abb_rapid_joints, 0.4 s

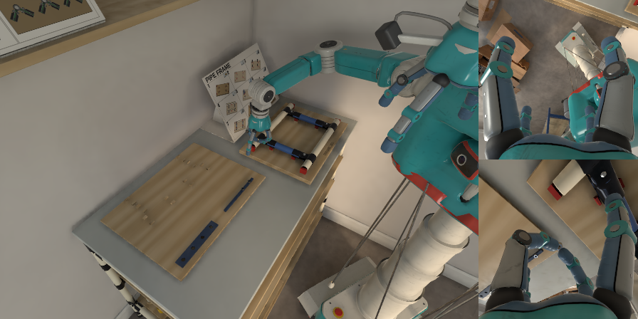R joints -1 79 -10 99 77 -81 -112, 332 -567 913, 0 0 -100, -53 85 0, 5, tips 0 -9 112, 76 0 122, 0 9 111, -76 0 121. L joints 132 19 -76 41 -57 115 -31, 417 -18 1390, 0 0 -100, 0 -100 0, 126, tips 0 73 123, 73 0 123, 0 -73 123, -73 0 123. Torso joints 524. Base. Camera 770 129 1616, -33 -64 -70, -89 45 0
T_ROB_R: MoveAbsJ [-1.0,79.1,-9.5,98.7,77.3,-80.8,-111.9], vmax, fine, tool0;
T_ROB_R: g_MoveTo 4.6;
T_ROB_R: Set_thumb [0.0,-8.7,112.3];
T_ROB_R: Set_index [76.3,0.0,121.8];
T_ROB_R: Set_middle [0.0,9.3,111.1];
T_ROB_R: Set_ring [-75.8,0.0,121.2];
T_ROB_L: MoveAbsJ [131.9,18.5,-76.0,41.4,-56.7,114.7,-30.6], vmax, fine, tool0;
T_ROB_L: g_MoveTo 126.1;
T_ROB_L: Set_thumb [0.0,72.7,123.1];
T_ROB_L: Set_index [72.8,0.0,123.1];
T_ROB_L: Set_middle [0.0,-72.8,123.1];
T_ROB_L: Set_ring [-72.8,0.0,123.1];
Set_torso [523.9];
Set_base [0.0,0.0,0.0];

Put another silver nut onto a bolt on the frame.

T_ROB_R: MoveAbsJ [-23.4,83.1,2.2,96.5,82.2,-70.3,-139.2], vmax, fine, tool0;
T_ROB_R: g_MoveTo 0.0;
T_ROB_R: Set_thumb [0.0,0.4,105.1];
T_ROB_R: Set_index [76.2,0.0,121.4];
T_ROB_R: Set_middle [0.0,-3.1,100.8];
T_ROB_R: Set_ring [-75.9,0.0,121.2];
T_ROB_L: MoveAbsJ [132.1,18.3,-76.1,40.9,-56.7,114.9,-31.0], vmax, fine, tool0;
Set_torso [522.7];
